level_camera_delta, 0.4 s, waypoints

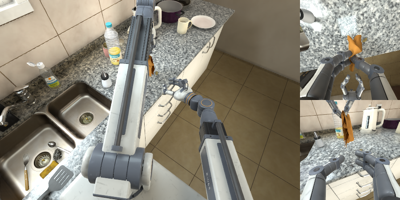R 92 628 539, -56 26 78, 82 2 58, 24, tips 0 -22 145, 12 20 147, -12 20 147. L -16 539 655, 0 100 -1, 82 1 58, 0, tips 0 9 146, 12 -3 147, -12 -3 147. Camera 1634, 0 82 57, 100 0 0

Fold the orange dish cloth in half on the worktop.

R470486552500500500501t500500500i500500500m500501500 L500500500t500494498i500505498m500503498
